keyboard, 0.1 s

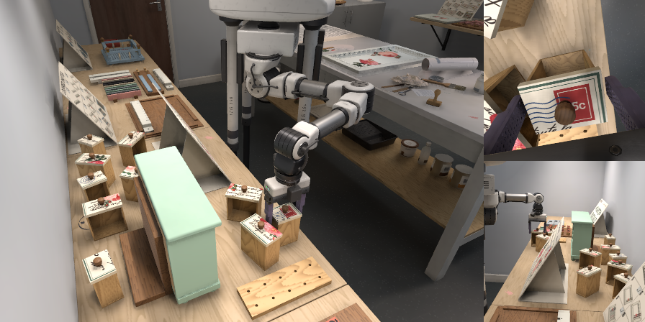R 116 622 678, -1 100 0, 90 1 43, 86. Base. Camera 718, 0 55 83, 100 0 0

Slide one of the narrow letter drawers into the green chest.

-
